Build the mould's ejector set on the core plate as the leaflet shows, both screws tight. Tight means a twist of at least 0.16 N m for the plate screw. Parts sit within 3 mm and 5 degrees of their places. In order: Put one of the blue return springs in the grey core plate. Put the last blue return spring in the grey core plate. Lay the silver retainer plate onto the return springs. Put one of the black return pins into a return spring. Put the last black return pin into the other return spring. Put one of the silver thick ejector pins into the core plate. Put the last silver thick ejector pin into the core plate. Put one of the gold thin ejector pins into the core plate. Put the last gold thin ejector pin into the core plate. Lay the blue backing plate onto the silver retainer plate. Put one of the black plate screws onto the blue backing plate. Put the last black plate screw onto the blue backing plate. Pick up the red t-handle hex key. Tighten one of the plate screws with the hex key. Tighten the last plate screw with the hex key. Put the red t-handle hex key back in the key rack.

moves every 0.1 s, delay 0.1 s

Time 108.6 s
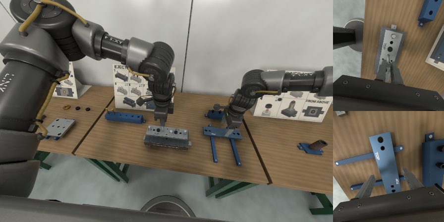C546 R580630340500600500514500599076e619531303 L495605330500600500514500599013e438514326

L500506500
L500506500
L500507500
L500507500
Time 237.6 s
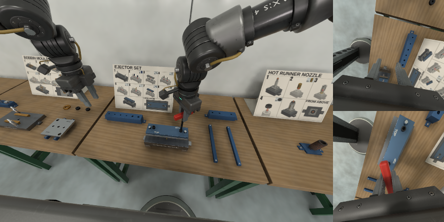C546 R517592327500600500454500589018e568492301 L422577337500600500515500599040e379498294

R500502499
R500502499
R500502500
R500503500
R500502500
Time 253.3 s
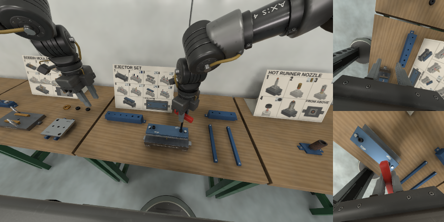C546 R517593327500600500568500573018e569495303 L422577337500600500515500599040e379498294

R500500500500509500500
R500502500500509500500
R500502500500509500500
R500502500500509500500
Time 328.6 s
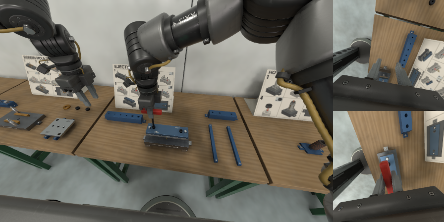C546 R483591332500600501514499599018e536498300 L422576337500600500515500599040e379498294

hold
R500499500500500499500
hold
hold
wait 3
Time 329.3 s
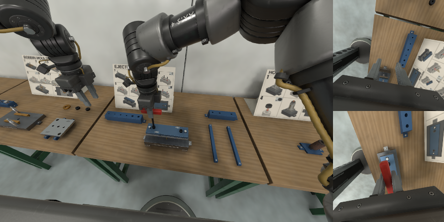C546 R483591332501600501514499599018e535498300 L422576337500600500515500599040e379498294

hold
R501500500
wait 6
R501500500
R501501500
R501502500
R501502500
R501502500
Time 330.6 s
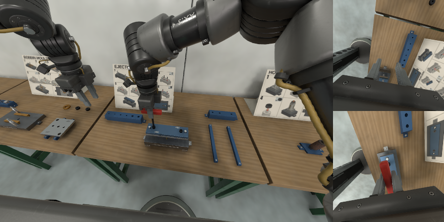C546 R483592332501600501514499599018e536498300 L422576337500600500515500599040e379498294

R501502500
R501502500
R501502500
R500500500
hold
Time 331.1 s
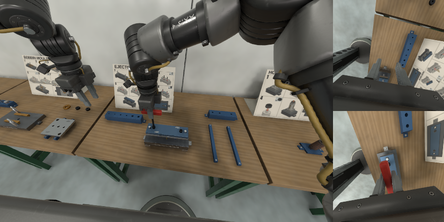C546 R483592332501600501514499599018e536498301 L422576337500600500515500599040e379498294

hold
hold
hold
hold
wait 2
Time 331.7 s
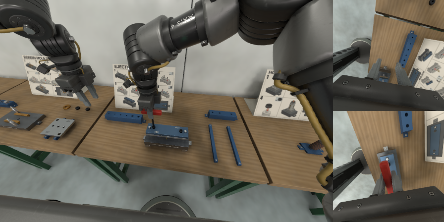C546 R483592332501600501514499599018e535498300 L422576337500600500515500599040e379498294

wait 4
R500501500
hold
R501501500500502500500
R501502500500505500500
R501502500500508500500
R501501500500509500500
R501501500500509500500
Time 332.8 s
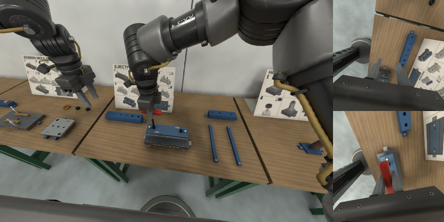C546 R483592332501600501520499598018e536499301 L422576337500600500515500599040e379498294

R501501500500509500500
R500501500500509499500
R500502500500509499500
R501501500500509500500
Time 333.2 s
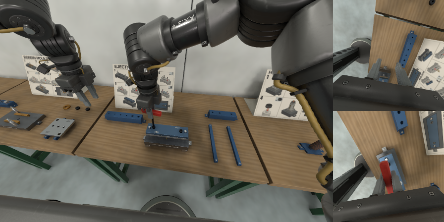C546 R483592332501600501530499595018e536499301 L422576337500600500515500599040e379498294

R501501500500510500500
R501502500500510500500
R501501500500509500500
R501501500500509500500
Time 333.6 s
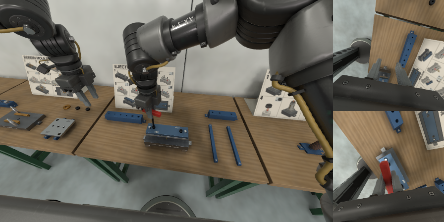C546 R483592332501600501543499590018e536500302 L422576337500600500515500599040e379498294

R501501500500509500500
R500501500500509499500
R500501499500509499500
R500502499500509499500
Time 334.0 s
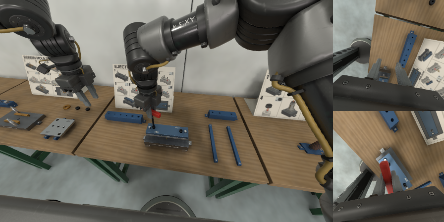C546 R483592332501600501553499584018e537501303 L422576337500600500515500599040e379498294

R501501499500509500500
R501501500499509500500
R501501500499509500500
R501502500499509500500
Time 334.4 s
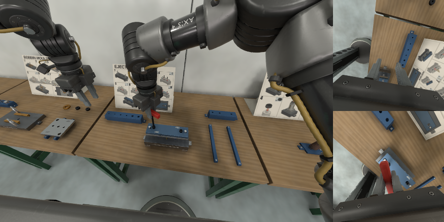C546 R483592332501600501563498577018e537502303 L422576337500600500515500599040e379498294

R501501499500509500500
R501501499500510500500
R500501499500509499500
R500501500499509499500
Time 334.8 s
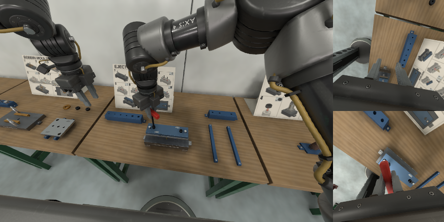C546 R483592332501600501572499569018e538502304 L422576337500600500515500599040e379498294

R501501500499509500500
R501502499500509500500
R501501499500509500500
R500501499500509499500
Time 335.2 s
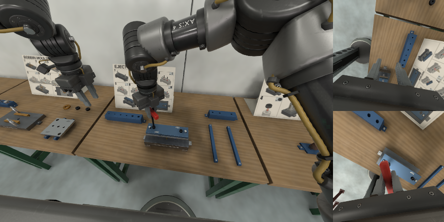C546 R483592332501600500580499560018e538503305 L422576337500600500515500599040e379498294

R501502500499509500500
R501502499500509500500
R501501499500509500500
R500501499500509499500
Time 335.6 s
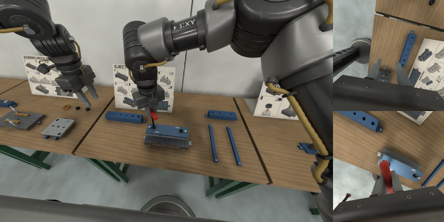C546 R483592332501600500587499549018e538504306 L422576337500600500515500599040e379498294

R500501500499509499500
R500501500499509499500
R501502500499509500500
R500501499500509500500
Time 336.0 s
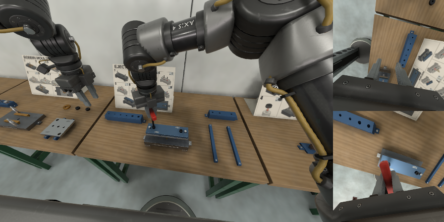C546 R483592332502600500592498538018e538505306 L422576337500600500515500599040e379498294

R500501499500509500500
R501501499500509500500
R501501500499509500500
R501502500499509500500
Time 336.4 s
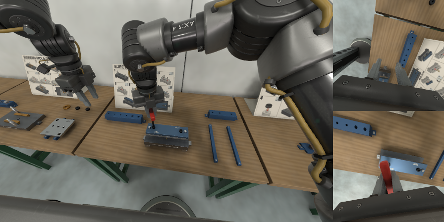C546 R483592332501600500596499527018e538506307 L422576337500600500515500599040e379498294

R501501500499509500500
R501501499500509500500
R500501499500509499500
R500501499500509499500
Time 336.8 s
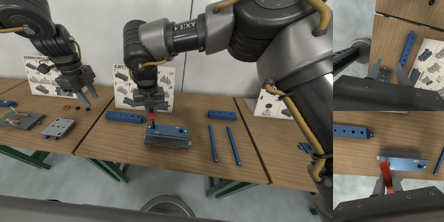C546 R483592332501600500599499515018e539507308 L422576337500600500515500599040e379498294

R499501499500509499500
R500501499500509500500
R500501500499509500500
R501502500499509501500
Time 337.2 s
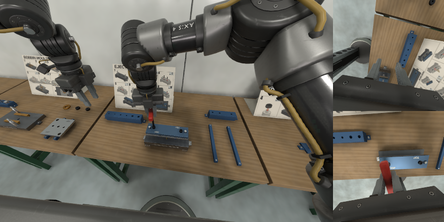C546 R483592332502600501600498503018e538508308 L422576337500600500515500599040e379498294

R500501500499509500500
R500501499500509500500
R500501499500509500500
R500501499500509500500
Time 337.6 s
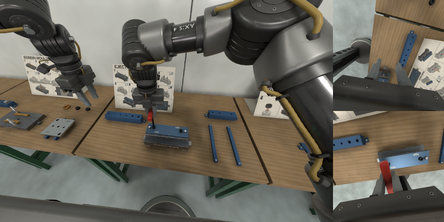C546 R483592332501600500600499491018e539509308 L422576337500600500515500599040e379498294

R500501499499509500500
R500501499499509500500
R500501499499509500500
R500501499499510500500
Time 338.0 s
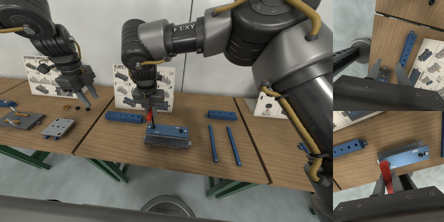C546 R483592332501600500598499479018e539509309 L422576337500600500515500599040e379498294

R500501499499510500500
R500501499499509500500
R500501499499509500500
R500501498500509500500
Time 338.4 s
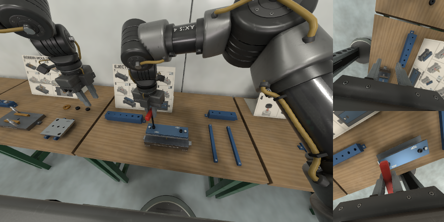C546 R483592332501600500594499467018e539510309 L422576337500600500515500599040e379498294

R500501499500509500500
R500501500499509500500
R500501500499509500500
R500501500499509500500
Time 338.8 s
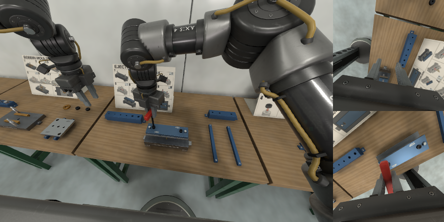C546 R483592332501600501590499457018e539511310 L422576337500600500515500599040e379498294

R500501499500509500500
R501501499500509501500
R501501499500509501500
R500501500499509500500
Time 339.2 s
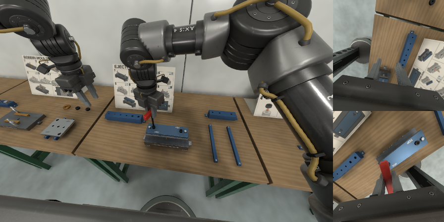C546 R483592332501600500584499446018e539512310 L422576337500600500515500599040e379498294

R500501500499509500500
R500501500499509500500
R500501499500509500500
R500501499500509500500
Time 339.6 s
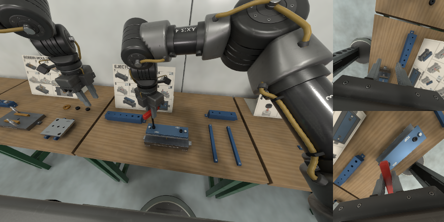C546 R483592332501600500576499435018e540513311 L422576337500600500515500599040e379498294

R500501499500509500500
R500501500499509500500
R500501500499509500500
R500502500499509500500
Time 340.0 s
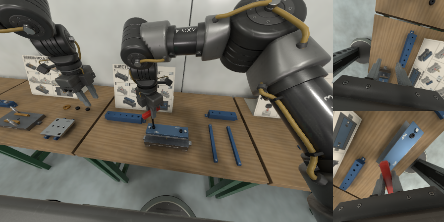C546 R483592332501600500568500426018e540514311 L422576337500600500515500599040e379498294

R500501499500509500500
R500501499500509500500
R499501499500509500500
R499501500499509500500
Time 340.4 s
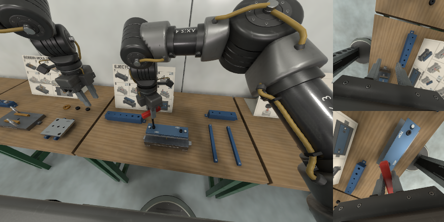C546 R483592332501600500558500419018e540514312 L422576337500600500515500599040e379498294

R499501500499509500500
R500501499500509501500
R500501499500509501500
R500501499500509501500
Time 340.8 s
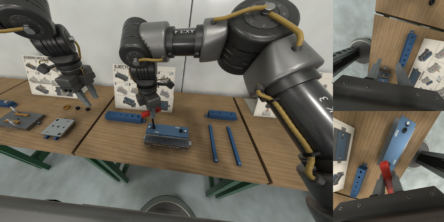C546 R483592332501600500548499412018e540515312 L422576337500600500515500599040e379498294

R499501500499509500500
R499501500499509500500
R499501500499509500500
R499501499500509500500
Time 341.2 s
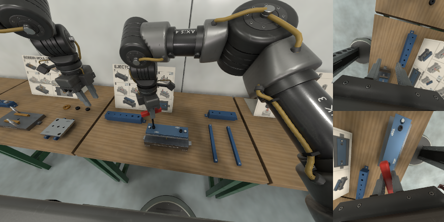C546 R483592332501600500537499407018e540516312 L422576337500600500515500599040e379498294

R500501499500509501500
R500501499500509501500
R500501500499509501500
R499501500499509500500
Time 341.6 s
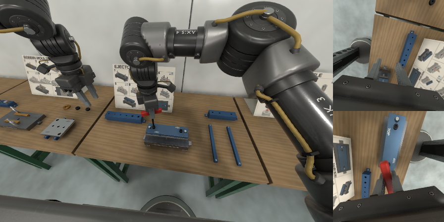C546 R483592332500600500525500403018e540517313 L422576337500600500515500599040e379498294

R499501499500509500500
R499501499500509500500
R500501499500509501500
R500501500499509501500
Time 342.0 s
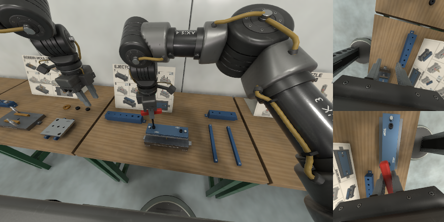C546 R483592332501600500513500401018e540518313 L422576337500600500515500599040e379498294

R499501500499509500500
R499501499500509500500
R499502499500509500500
R500501499500509501500
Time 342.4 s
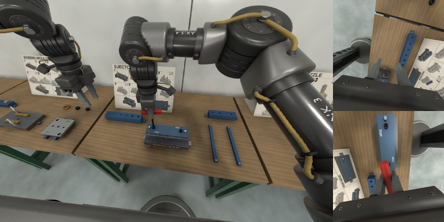C546 R483592332501600500501500400018e540518313 L422576337500600500515500599040e379498293

R500501500499509501500
R500501500499509501500
R499501500499509500500
R499502499500509500500
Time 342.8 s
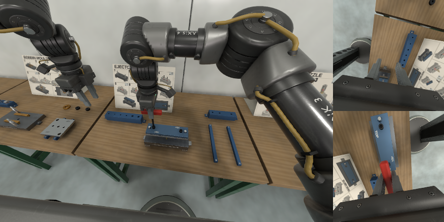C546 R483592332500600500489500401018e541518314 L422576337500600500515500599040e379498294

R499501500500509500500
R499501500500509500500
R500501499500509501500
R500501500500508501500
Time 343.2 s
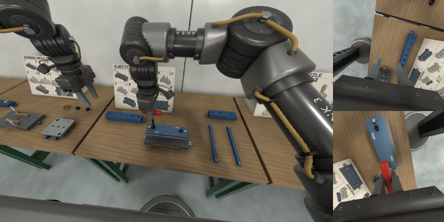C546 R483592332500600500478500402018e540518314 L422576337500600500515500599040e379498294

hold
R499501500
hold
hold
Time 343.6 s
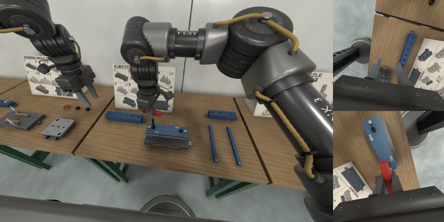C546 R483592332500600500470500405018e541518314 L422576337500600500515500599040e379498294

R500499500500500500500
R500497500
R500496500
R500494500
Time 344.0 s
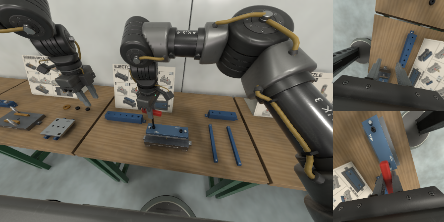C546 R483592332500600500470500405018e541518313 L422576337500600500515500599040e379498293

hold
hold
hold
hold
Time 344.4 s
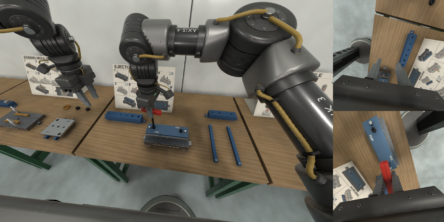C546 R483591332500600500470500405018e541517313 L422576337500600500515500599040e379498294

R500499500500490500500e499489495
R500499500500473500500
R501499500500458500500
R500500499500453500500
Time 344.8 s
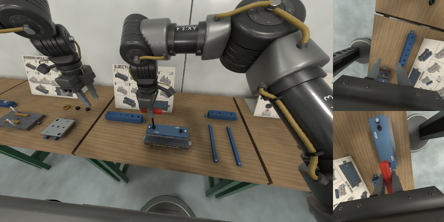C546 R483591332500600500492500400018e540514312 L422576337500600500515500599040e379498294

R500499500500452500500
R500499501500452500500
R500499500500452500500
R500500500500451500500e498487492
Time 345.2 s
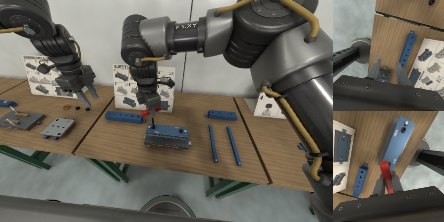C546 R483591332500600500554500416018e540511310 L422576337500600500515500599040e379498293

R500500499500452500500
R501499500500452500500
R500499499501452500500
R501500499501451500500
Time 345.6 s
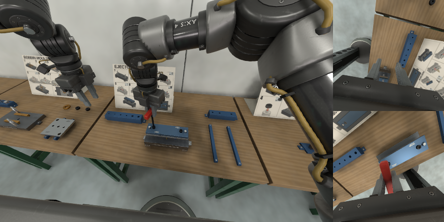C546 R483591332501600500594499465018e539506307 L422576337500600500515500599040e379498294

R500500499500451500500
R501499500500452500500
R501499500500451500500
R501499500500451500500e495488490
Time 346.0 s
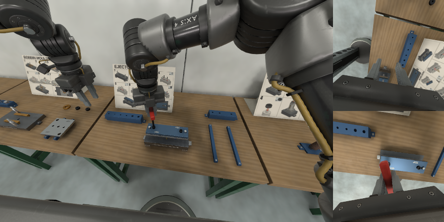C546 R483591332500600501595499530018e538502304 L422576337500600500515500599040e379498294

R500499500500462500500
R500499500500479500500
hold
hold
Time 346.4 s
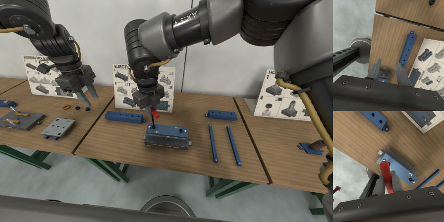C546 R483591332500600501574499568018e537499302 L422576337500600500515500599040e379498294

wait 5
R500500499
hold
hold
hold
hold
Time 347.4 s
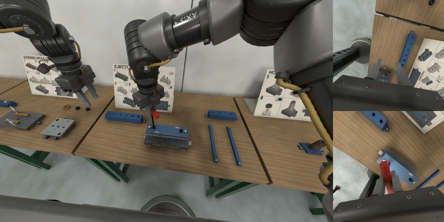C546 R483591332500600501574499567018e537499301 L422576337500600500515500599040e379498294

hold
hold
hold
hold
R500501499
R500502500
R500503500
hold
hold
R500502500
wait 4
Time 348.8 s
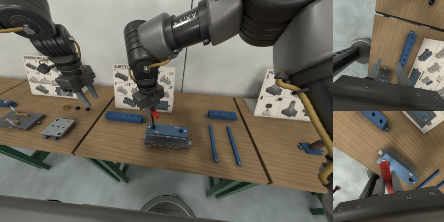C546 R483591332500600501574499567018e537499302 L422576337500600500515500599040e379498294

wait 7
R500499500
R500498500
R500496500
R500495500
hold
hold
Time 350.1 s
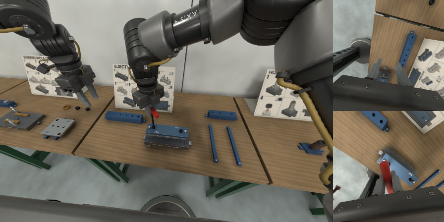C546 R483590332500600500574500568018e537498301 L422576337500600500515500599040e379498293

R501499500
hold
R501499500500491500500
R500499500500475500500
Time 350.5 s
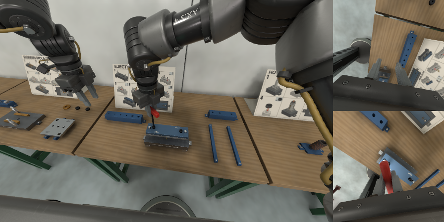C546 R483590332500600501573500568018e537498301 L422576337500600500515500599040e379498293

R500499500500463500500
R500500500500458499500e498497497
R501500499500465500500
R501500500500481500500
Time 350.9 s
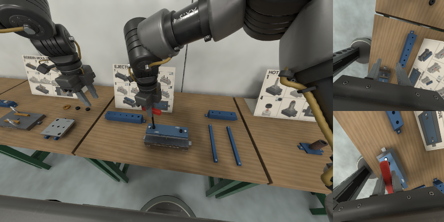C546 R483590332500600501533499594018e536497299 L422576337500600500515500599040e379498294

hold
hold
R500499500500500500500
hold
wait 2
